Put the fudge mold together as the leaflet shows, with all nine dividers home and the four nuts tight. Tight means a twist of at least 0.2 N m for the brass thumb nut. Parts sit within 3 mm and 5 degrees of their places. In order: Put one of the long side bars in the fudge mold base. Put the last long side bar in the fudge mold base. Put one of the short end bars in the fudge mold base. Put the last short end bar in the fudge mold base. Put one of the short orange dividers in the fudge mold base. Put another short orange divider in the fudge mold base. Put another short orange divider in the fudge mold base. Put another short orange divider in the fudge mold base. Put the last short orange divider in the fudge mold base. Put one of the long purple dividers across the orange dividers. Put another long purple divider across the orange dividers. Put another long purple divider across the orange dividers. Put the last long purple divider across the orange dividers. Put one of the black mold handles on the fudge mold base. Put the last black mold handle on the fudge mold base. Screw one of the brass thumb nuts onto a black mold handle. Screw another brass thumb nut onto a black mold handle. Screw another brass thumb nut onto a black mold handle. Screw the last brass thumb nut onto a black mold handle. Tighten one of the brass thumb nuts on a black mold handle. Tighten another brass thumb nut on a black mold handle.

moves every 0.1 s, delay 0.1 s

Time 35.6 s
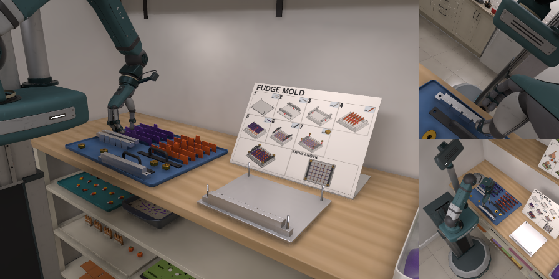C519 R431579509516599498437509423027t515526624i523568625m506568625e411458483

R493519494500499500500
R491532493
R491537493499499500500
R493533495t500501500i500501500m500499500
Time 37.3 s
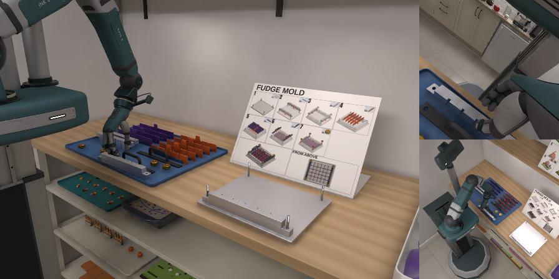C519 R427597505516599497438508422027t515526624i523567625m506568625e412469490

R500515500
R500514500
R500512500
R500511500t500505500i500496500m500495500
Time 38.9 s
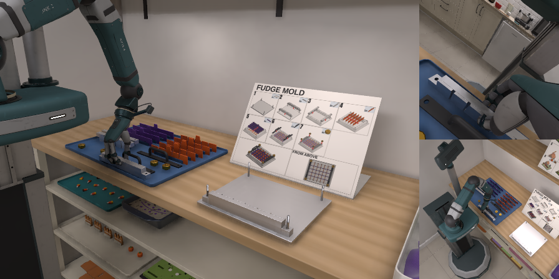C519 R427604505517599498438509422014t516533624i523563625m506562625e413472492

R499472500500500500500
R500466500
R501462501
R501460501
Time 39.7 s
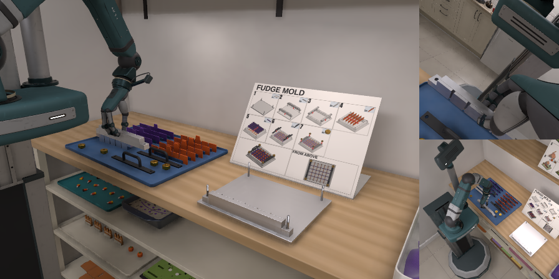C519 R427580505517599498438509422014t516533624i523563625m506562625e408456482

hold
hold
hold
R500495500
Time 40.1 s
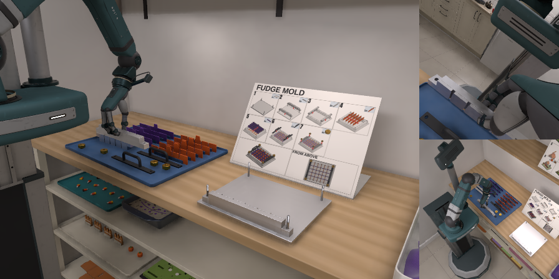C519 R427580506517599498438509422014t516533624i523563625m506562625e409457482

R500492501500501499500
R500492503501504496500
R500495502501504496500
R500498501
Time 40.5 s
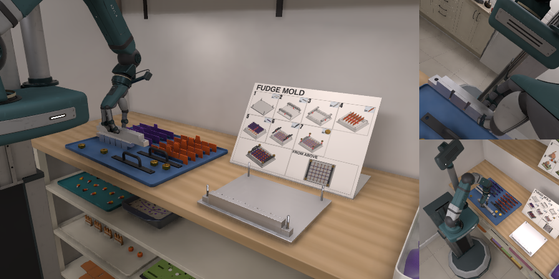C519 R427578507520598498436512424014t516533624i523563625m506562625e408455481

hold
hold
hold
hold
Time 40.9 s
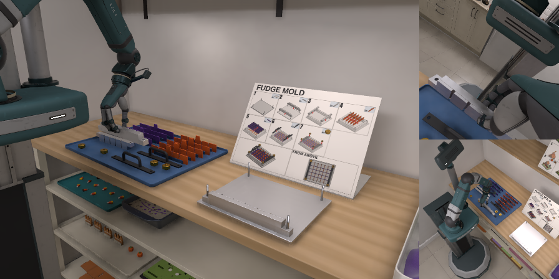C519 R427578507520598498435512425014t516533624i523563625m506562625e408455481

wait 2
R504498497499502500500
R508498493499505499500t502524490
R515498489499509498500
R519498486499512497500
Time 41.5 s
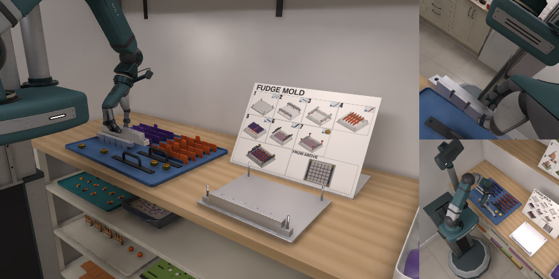C519 R431577504521598496430512429014t516534624i523563625m506562625e410455480

R514495490499509498500
R506493496499505498500
R503492501500506496500
R507493502501510493500
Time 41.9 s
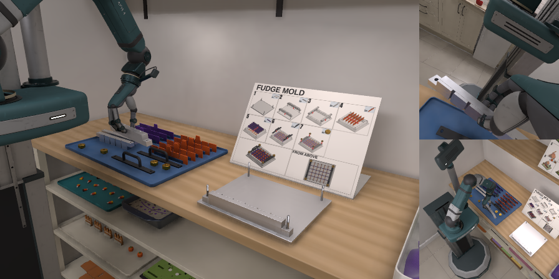C519 R435575501524597492423514438014t516534624i523563625m506563625e412454477

R512494502501514491500
R516496501501518490500
R519497502501522488500
R520498503501524487500
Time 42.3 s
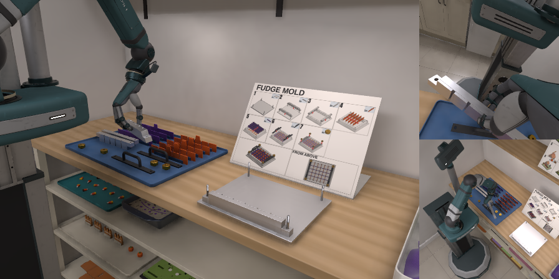C519 R442574502535593486413527459014t516534624i523563625m506563625e414453475

R521499504502525487500
R522501504502525488500
R523501504502525489500
R523501504503526489500
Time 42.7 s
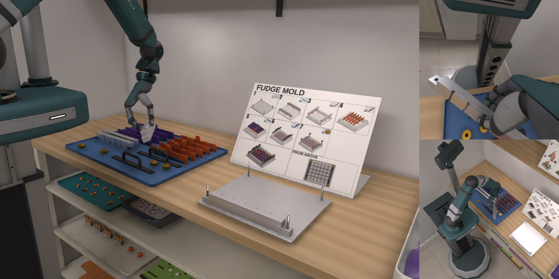C519 R452574503543586473410543493014t516534624i523563625m506563625e418454474

R522500503503526489500
R522499503503526490500
R523499503503526490500t501523491i499487496
R524500503504527491500
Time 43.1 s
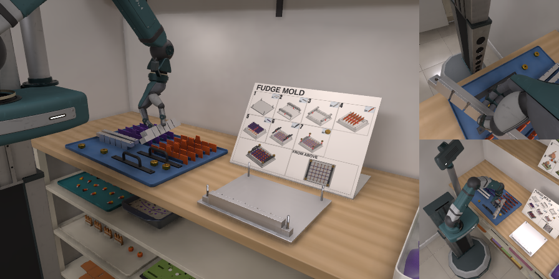C519 R462574504543581460421555528014t516534624i523563625m506563625e422455472

R524500503504527491500
R523500503505526492500
R524500503505526492500
R524500503505527492500
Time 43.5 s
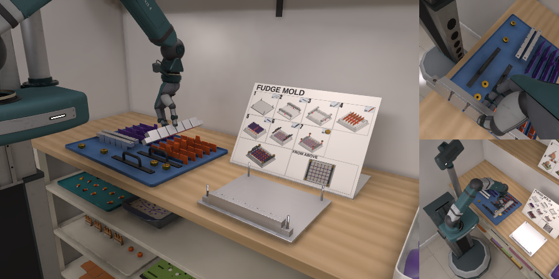C519 R472575505534579449446561558014t515534624i524562625m506563625e426457470

R524500503506527493500
R524500503506526493500
R525499502506526494500
R525500502507527494500
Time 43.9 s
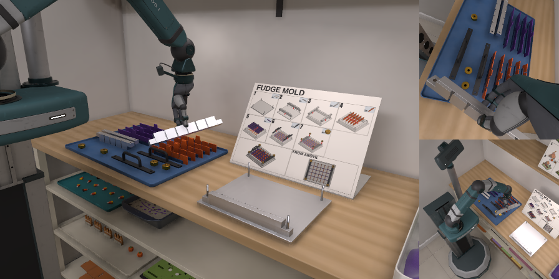C519 R482576506520581445479559578014t515534624i524562625m506563625e430459468

R525500502507527494500
R525500502508527495500
R526500501508526495500
R525500501509526495500
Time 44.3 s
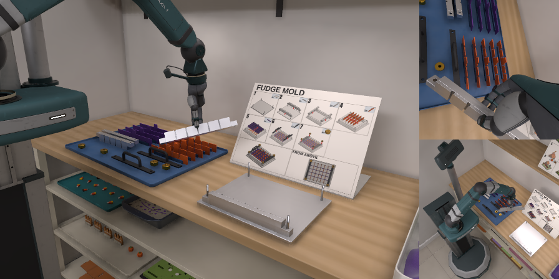C519 R492576507505586449515550585014t515534624i524562625m506563625e434461466

R525500500509526495500
R524500500510525496500
R522500499509524496500
R520499499509521497500
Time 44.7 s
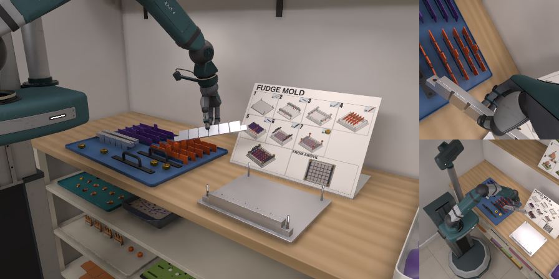C519 R502577508493592461549537579014t515533624i524562625m506563625e437463464

R515499499507516498500
R511499499505511498500
R508499499504508499500
R507499499503507499500
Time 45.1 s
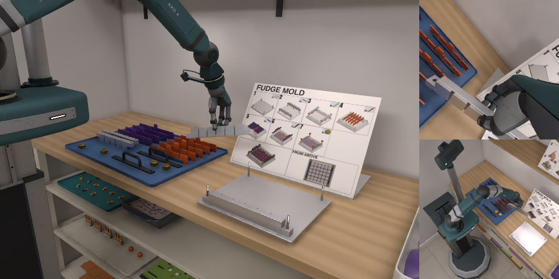C519 R507578508489595471564529571014t515533624i524562625m506563625e439464462

R504499500502504499500
hold
R500498500
R500498499
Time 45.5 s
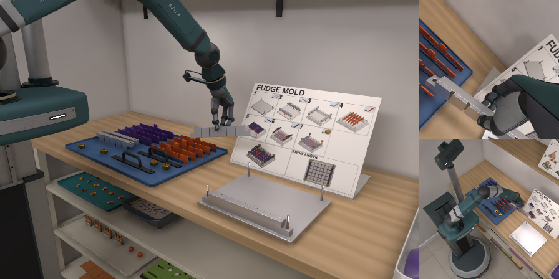C519 R508578508488596473567528569014t515533624i524562625m506563625e439464462

B501500499
Rt503523490 B509500490
B522500474
R503499496 B537499460
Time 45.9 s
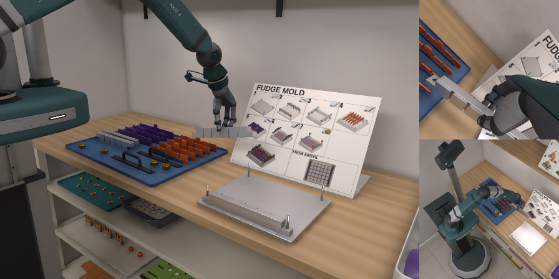C519 R514577499488595473570528566014t516533624i524562625m506563625e443464456

B547498451
R501499498500501500500 B551498446
B548499449
B539499458
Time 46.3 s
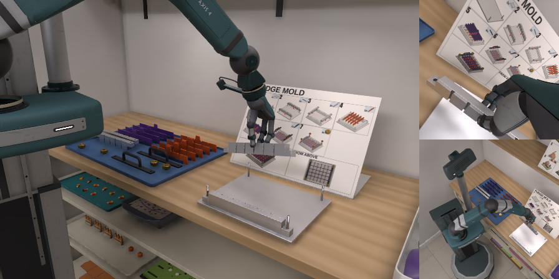C519 R538578459483596476580528553014t516533623i524562625m506562625e460464429

R498498501500500500500 B525500472
R498497502 B511501492
R497497505 B507501511
B513501525
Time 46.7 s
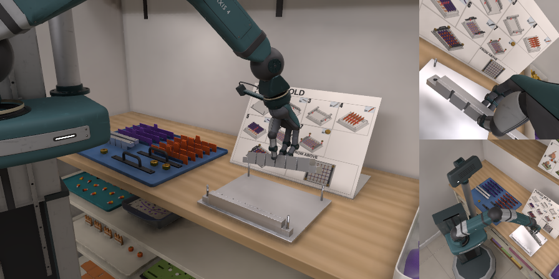C519 R543577449482596477582528550014t516533623i524562625m506562625e465464421

B523502541
R502500497 B530502556
R500499501500499500500 B536503567
B539503573
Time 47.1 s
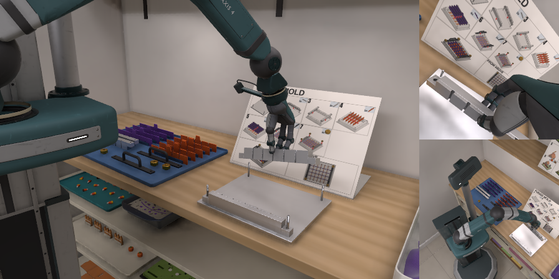C519 R543578462486596474574528562014t516533623i524562625m506562625e470464423

B540504574
B537503569
B534503561
B528502549
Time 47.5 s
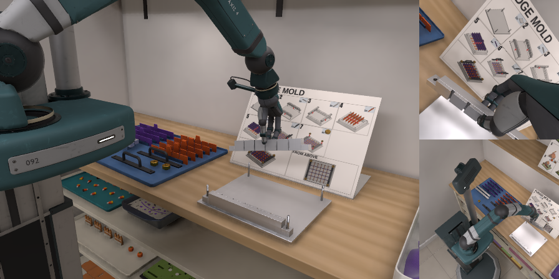C519 R540578480491596472559528576014t516533623i524562625m506562625e476464427

B520502535
R500498498 B510501517
hold
R500498499
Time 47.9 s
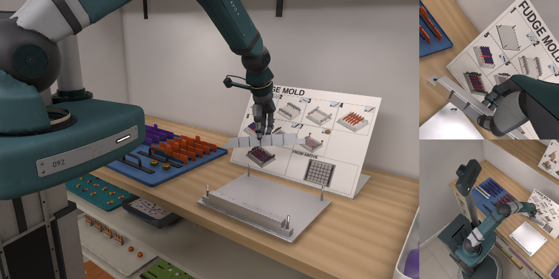C519 R538578485493596471554528579014t516533623i524562625m506562625e478464428

Rt502523491i498487495
hold
hold
hold
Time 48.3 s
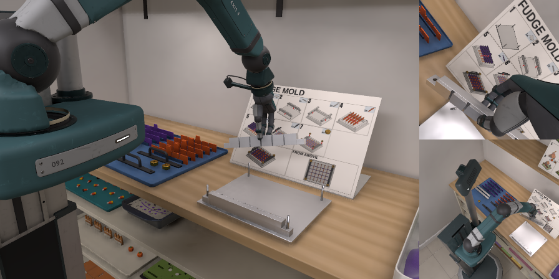C519 R539578485493596471554528579014t516533623i524562625m506562625e479464428

R501494497501500499500 B500500500
R504489493502501497500
R510488481506502492500
R516490471509502487500
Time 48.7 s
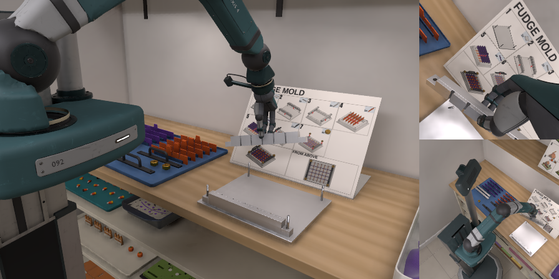C519 R541575482498597475557521580014t516533624i524562625m506562625e478460425

R518494468509502485500
R517498473508502487500
R511503484504502492500
R504505494
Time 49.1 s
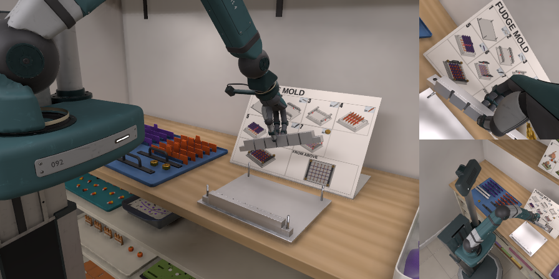C519 R548574472515598486561502579014t516533624i524562625m506562625e478456419

R501504498
hold
hold
hold
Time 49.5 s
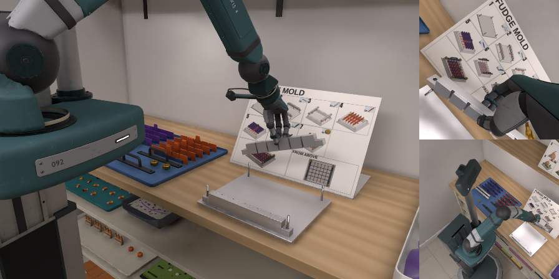C519 R548576472515598486561502579014t516533624i524562625m506562625e479457419

R500506499501501499500
R500514498502502498500
R500517497
R501515497501501499500
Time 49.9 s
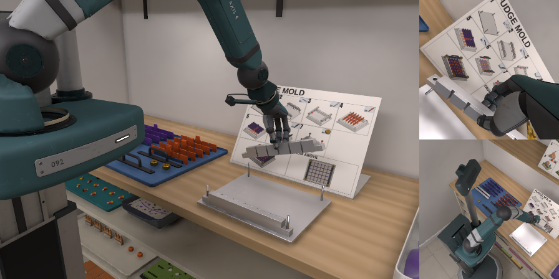C519 R549581471516598487562500578014t516533624i524562625m506562625e481459420

R502514496
R503514495500501500500
R504514495500501500500
R504513496
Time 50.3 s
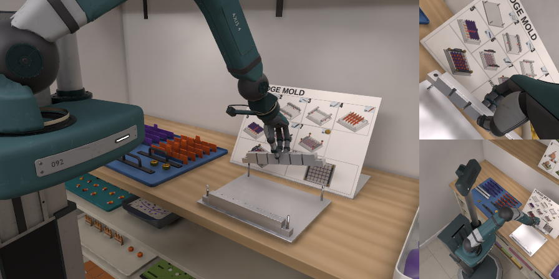C519 R550587469516598487564500577014t516533624i524562625m506562625e484464421

R504513496500501499500
R504512496
hold
R502501497
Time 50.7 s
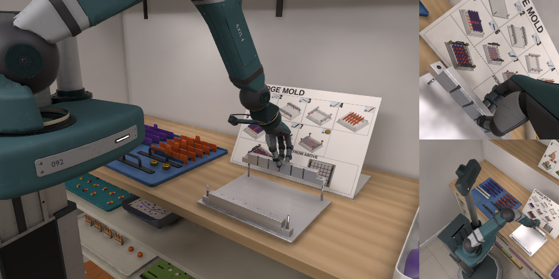C519 R551592469516598487564499577014t516533624i524561625m506562625e486467422

R503497497499500500500
R505494496498500501500
R505494497
hold
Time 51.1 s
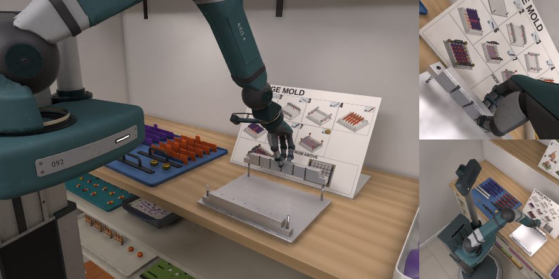C519 R552591468515598486564501577014t516533624i524561625m506562625e486467421

hold
hold
hold
hold
hold
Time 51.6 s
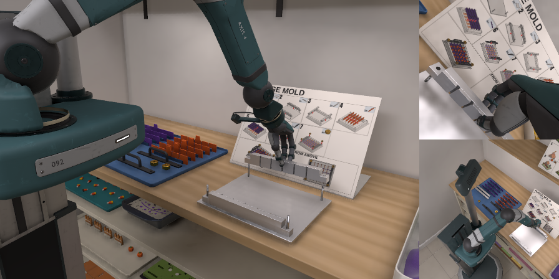C519 R553590468515598486564501577014t516533624i524562625m506562625e486467421

R500498499
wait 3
R500501500
R500503500
R500505500
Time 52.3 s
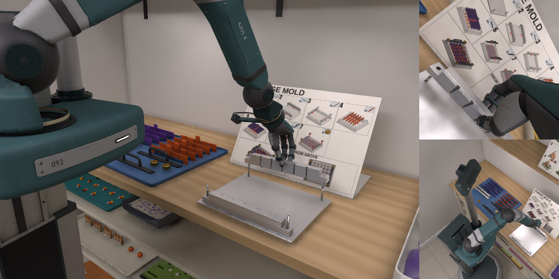C519 R552591468515598486564501577014t516533624i524562625m506562625e486467421

R500505500
R499505499
R499505499
hold
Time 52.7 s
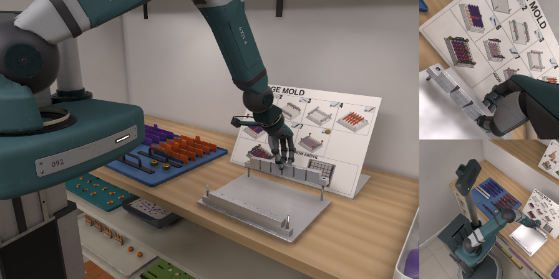C519 R552594468516598486564501577014t516533624i524562625m506562625e487469422

hold
hold
R499499499501502500500
R498499499503503500500
R498501500
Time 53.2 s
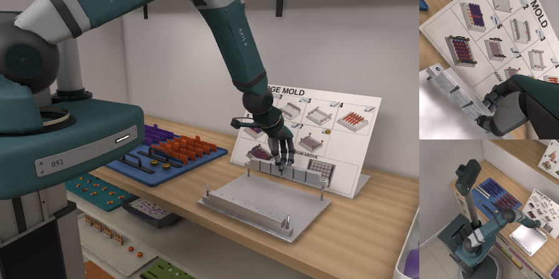C519 R552594468515598487565500576014t515533624i524561625m506562625e487469422

R499502500t504524491i497487495
R499503500
R499503500
hold
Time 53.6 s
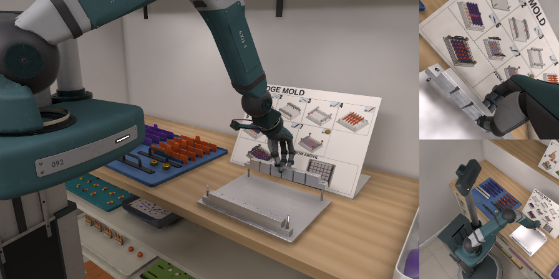C519 R552595468515598488566499575014t515532624i523561624m506562625e488470422

R499501499
hold
R500499498
hold
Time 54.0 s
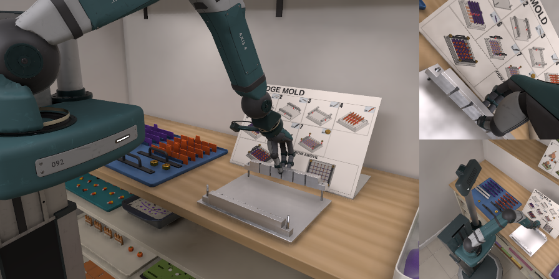C519 R552596468515598488566499575014t515532624i523561624m506562625e488470423

R500499498
R501499498
R502499499
R501499500
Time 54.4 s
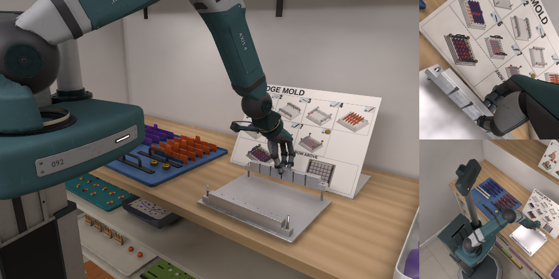C519 R552596468515598488566499575014t515532624i523561624m506562625e488471423

R500499500
R499499500
R498499499
hold
R499498498
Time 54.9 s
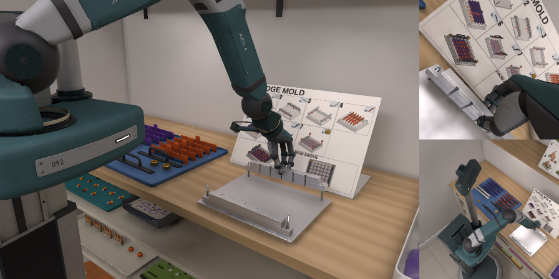C519 R552597468515598488566499575014t515532624i523561624m506562625e488471423

R500498498500501500500
hold
hold
R500499499500501501500
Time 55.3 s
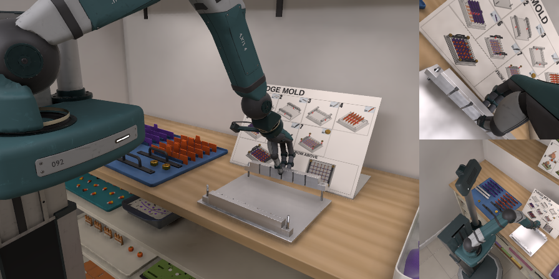C519 R552597468515598488566499575014t515532624i523561624m506562625e488471423

R500499499500502502500
hold
R500499500
hold
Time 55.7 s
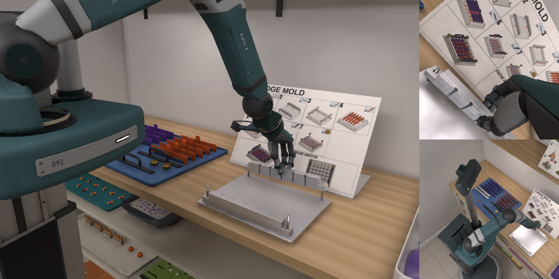C519 R552597468513598488567500574014t515532624i523561624m506562625e488471423

R501499500t505525490i499488496
R502499499
R501499498
R500498497500501500500
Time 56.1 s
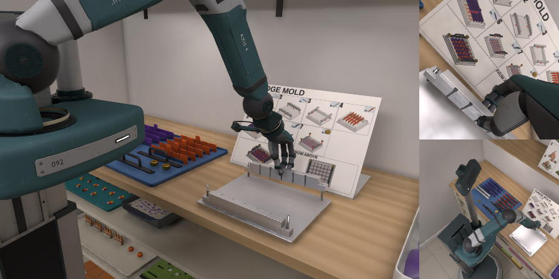C519 R553597468513598488568500574014t515532624i524561625m506562625e488472423

hold
R499499498
R499499499
R499499500
R500499501
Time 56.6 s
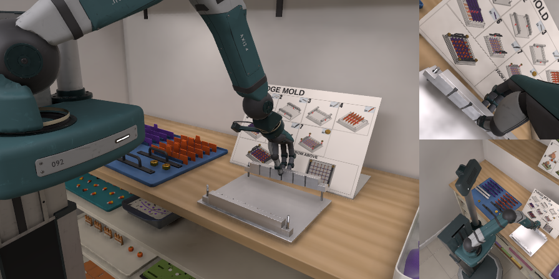C519 R552597468513598488568500573014t515532624i524561625m506562625e488471423

hold
R501498500
R501498499
R501499498
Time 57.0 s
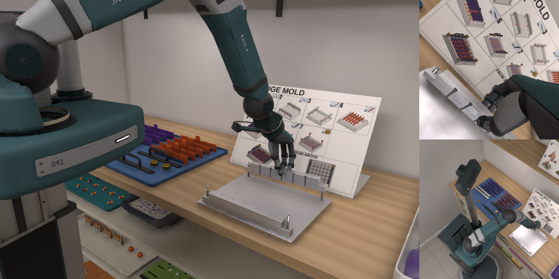C519 R553597468513598488568500573014t515532624i524561625m506562625e488472423

hold
R500498499
R500498499500500500500
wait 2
R500499499t503513496i499494498m500494497
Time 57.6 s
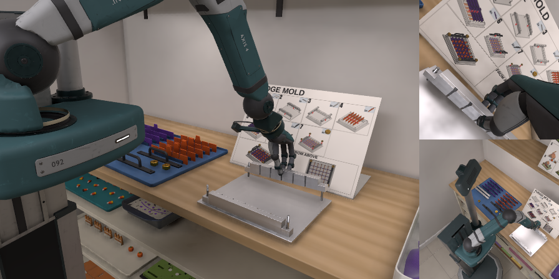C519 R553597468513598488568500574014t515532624i524561625m506562625e488472423

Rt501500500i500499500m500499500
Rt500498500i500502500m500502500
Rt500496500i500504500m500504500
Rt500495500i500506500m500506500
Ri500506500
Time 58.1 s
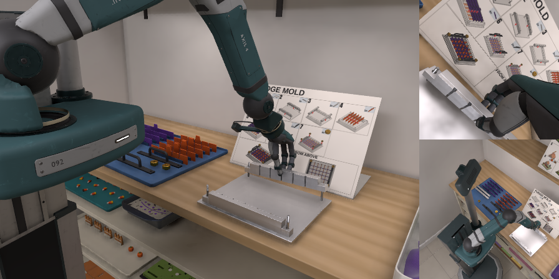C519 R553597468513598488568500574020t516529624i524564625m507565625e488471423

Rt500497500i499503500
hold
hold
Ri500500501m500499500
R500497500
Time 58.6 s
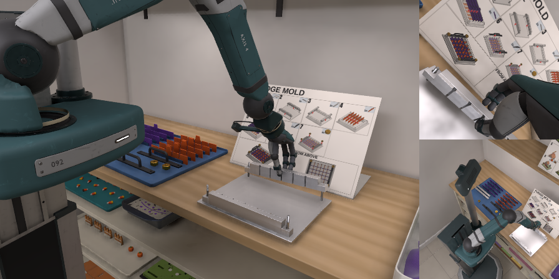C519 R553597468513598488568500573028t516525624i524568625m507569625e488471423

R500492500
R500484500
R499478500
R499480500
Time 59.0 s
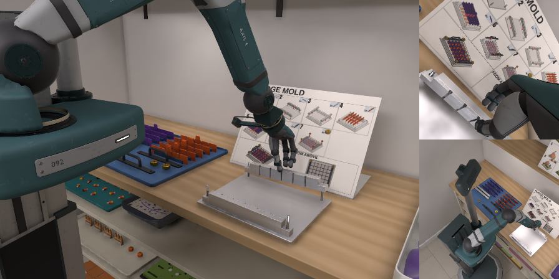C519 R553591468513598488568500573028t516525624i524568626m507568625e486467421

R499489500
hold
hold
hold
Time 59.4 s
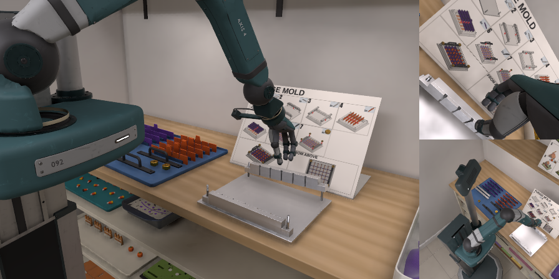C519 R552588468513598488568500574028t516525624i524568626m507568625e485465421

hold
R495501503
R490503508501499501500i500499500
R481505515501498501500t500501500
R476507518501497501500
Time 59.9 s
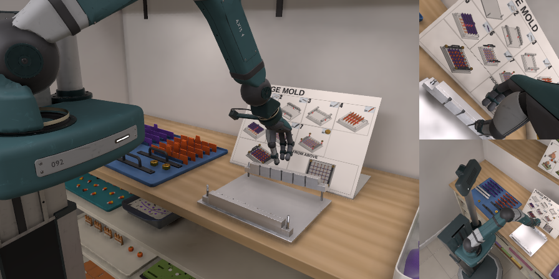C519 R548590471512599489567500575027t516525624i524568626m507568625e484465423

R478506516501497501500
R484503512501499501500
R491501507
hold
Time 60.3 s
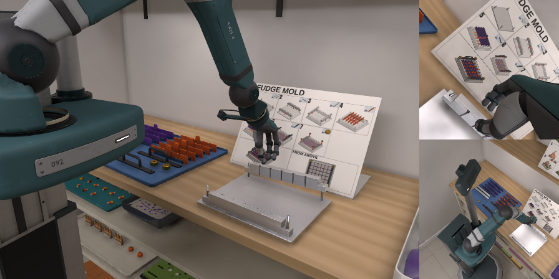C519 R542591476511599491565500576026t516526624i524567626m507568625e482466426

R499500501500500500500
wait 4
R499500500
hold
R500500500
hold
hold
R500508500
